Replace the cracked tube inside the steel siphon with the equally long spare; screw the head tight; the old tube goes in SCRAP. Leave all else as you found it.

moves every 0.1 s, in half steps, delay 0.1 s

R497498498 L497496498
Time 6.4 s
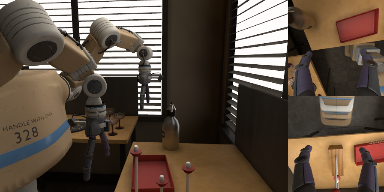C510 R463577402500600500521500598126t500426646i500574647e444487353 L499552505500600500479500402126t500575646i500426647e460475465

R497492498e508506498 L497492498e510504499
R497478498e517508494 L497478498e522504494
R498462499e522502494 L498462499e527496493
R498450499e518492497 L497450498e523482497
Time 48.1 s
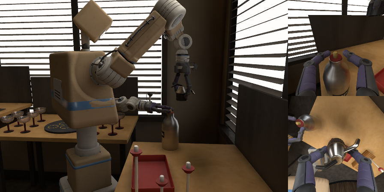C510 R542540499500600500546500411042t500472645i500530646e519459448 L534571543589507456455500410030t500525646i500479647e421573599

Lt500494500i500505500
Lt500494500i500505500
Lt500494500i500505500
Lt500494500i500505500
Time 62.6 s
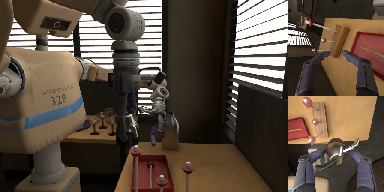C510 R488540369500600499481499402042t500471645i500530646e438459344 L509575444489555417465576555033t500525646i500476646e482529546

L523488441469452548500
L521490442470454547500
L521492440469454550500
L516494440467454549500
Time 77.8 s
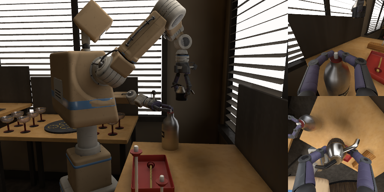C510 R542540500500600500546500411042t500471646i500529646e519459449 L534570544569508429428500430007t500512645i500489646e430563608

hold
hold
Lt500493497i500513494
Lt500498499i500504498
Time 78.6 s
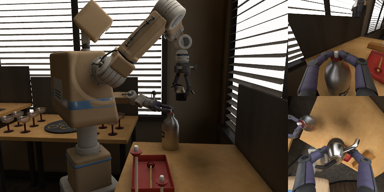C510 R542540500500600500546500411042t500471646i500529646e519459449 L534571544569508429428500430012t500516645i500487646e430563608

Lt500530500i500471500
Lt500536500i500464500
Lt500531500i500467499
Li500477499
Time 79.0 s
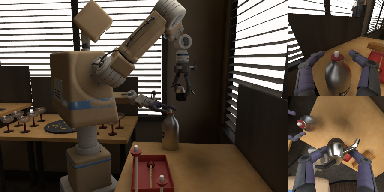C510 R542540500500600500546500411042t500471646i500529646e519459449 L534571544569508429428500430078t500549646i500455647e430563608

Li500488499
hold
hold
hold
hold
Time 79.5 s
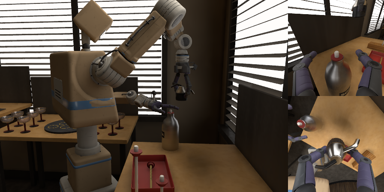C510 R542540500500600500546500411042t500471646i500529646e519459449 L534571544569508429428500430108t500563646i500438646e430563608

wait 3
L499514496498492498500
L500534490497484495500
L503554486495478495500
L507570485495474493500
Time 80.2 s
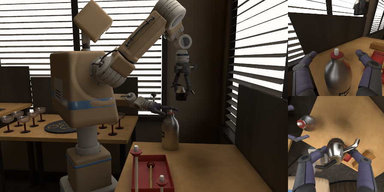C510 R542540500500600500546499411042t500471646i500529646e519459449 L535574543573507432432500427108t500563646i500438646e428567605

L507582487495476493500
L508580489495482495500
L510568490497486495500
L514548489498490498500
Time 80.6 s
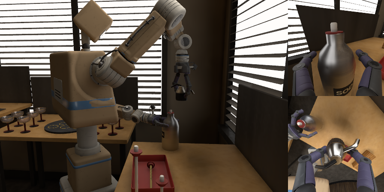C510 R542540499500600500546500411042t500471646i500529646e519459449 L537590541583501444444500417108t500563646i500438646e425574593

L514528489
L514514491500498500500
L507506493
hold
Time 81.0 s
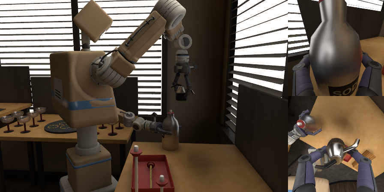C510 R542540500500600500546500411042t500471646i500529646e519459449 L541598539585499448448500415108t500563646i500438646e429574586

L498496500
hold
R495498503 Lt500491500i500506500
R488502518 Lt500485500i500513500
R480508539
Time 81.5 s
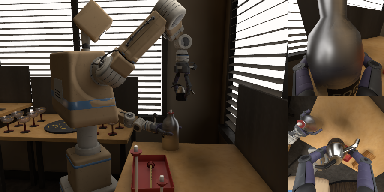C510 R542541500500600500546500411042t500471646i500529646e519459449 L541599538586500448448500414105t500561646i500439646e430574585

R471514564 Lt500493500i500512500
R464518580 Li500512500
R460522590 Lt500498500i500512500
R459522592 Lt500509500i500512500
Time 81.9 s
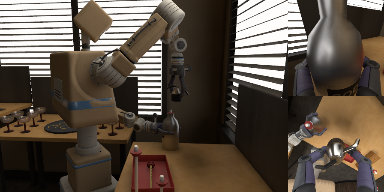C510 R537544512500600499546499411042t500471646i500529646e520461460 L541599538586500448448500414078t500548646i500454646e429574585

R459522592 Lt500496500i500511499
R461524586 Lt500475498i500534492
R466532567 Lt500454490i500552479
R477538544 Lt500453487i500558472
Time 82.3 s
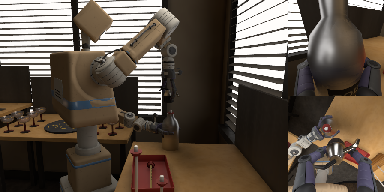C510 R529550531500600499546499411042t500471646i500529646e517465478 L541599538586500448448500414072t500549646i500461646e430574585

R489536522 Lt500458489
R495530507 Lt500461490
R498516500 Li500556474
hold
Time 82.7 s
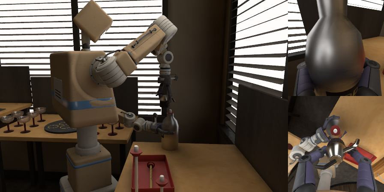C510 R526558538500600499546499411042t500471646i500529646e518470485 L541599538586500448448500414065t500544645i500462644e430574585

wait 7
L498496498
hold
hold
R511500508
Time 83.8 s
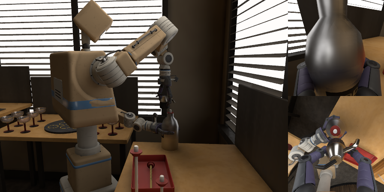C510 R526559538500600500546500411042t500471646i500529646e518470485 L541599538586500448448500414065t500544645i500462644e430574585

R527502518 L498496500
R536508523
R534512523
R522518514
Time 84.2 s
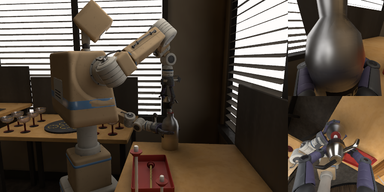C510 R531560541500600499546500411042t500471646i500529646e517473488 L541599538585500448448500415065t500544645i500462644e430574585

R509522506
R500522500
R498520500
R496516499
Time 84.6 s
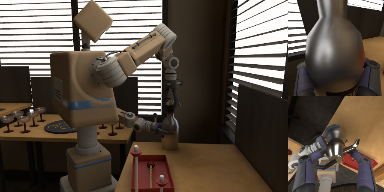C510 R535565543500600499546499411042t500471646i500529646e518477492 L541599538586500448448500414065t500544645i500462644e430574585

R498514500
hold
hold
hold
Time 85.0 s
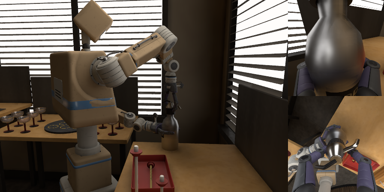C510 R535568543500600500546500411042t500471646i500529646e519479492 L541599538586500448448500414065t500544645i500462644e430574585

R496500497502510500500
R498504498502522500500
R498506500500538500500
R498502500500556500500
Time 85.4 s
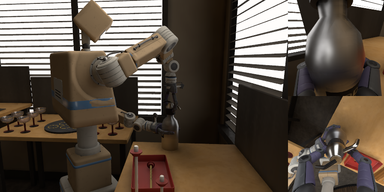C510 R535569543500600500540500408042t500471646i500530646e520480491 L541599538586500448448500414065t500544645i500462644e430574585

R498500500500580500500t500528489i500460483
R500500498500602500500
R500500498500612500500
R500498498500616500500t500529489i500459482e505518507
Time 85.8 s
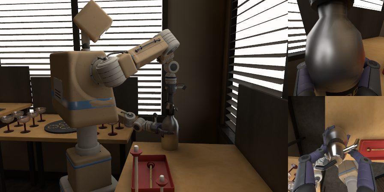C510 R535569543500600500485500401042t500471646i500530646e522483491 L541599538585499448448499415065t500544645i500462644e430574585

R498500498500616500500e498506508
R498500498500618500500e499504504
R498498498500618500500e499504504
R500498498500618502500e499506506
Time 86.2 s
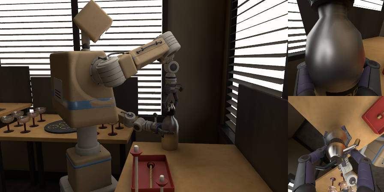C510 R535570543500600500417500445042t500471646i500530646e523485491 L541599538585500448448500415065t500544645i500462644e430574585

R500498498500616500500e499504506
R498498498500618500500e497500505
R496498497500616500500e497500504
R496498497500614500500e499504504
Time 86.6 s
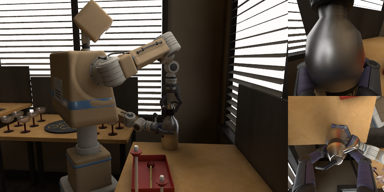C510 R535570543500600500404500528042t500471646i500530646e523485491 L541599538585500448448499415065t500544645i500462644e430574585

R498498498500616502500e499506504
R498498498500616502500e499504504
R498498498500616500500e499502504
R496498497500616500500e502506502
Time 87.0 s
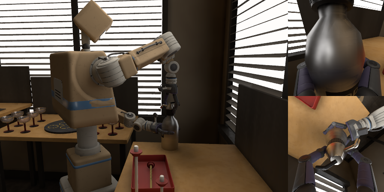C510 R535570543500600500456500590042t500471646i500530646e523485491 L541599538585500448448500415065t500544645i500462644e430574585

R496498497500616500500e500504502
R498498500500614500500e497502504
R498498500500610500500e500504502
R498498500502602500500
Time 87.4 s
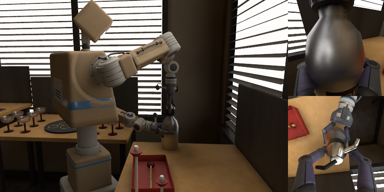C510 R535570543500600500539500592042t500471646i500530646e523485491 L541599538585500448448500415065t500544645i500462644e430574585

R498498500502580500500
R498498498500554500500e499506504
R498498498500528500500
hold
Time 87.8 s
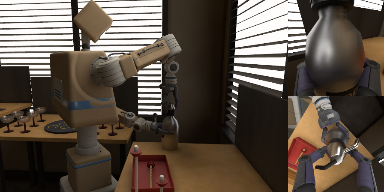C510 R535570543499600500583501555042t500471646i500530646e523487491 L541599538585500448448500415065t500544645i500462644e430574585

hold
R498496500500494498500t500522493i500468489
R498494500500490498500t500508499i500488498
R498490500500490500500t500499500i500501500
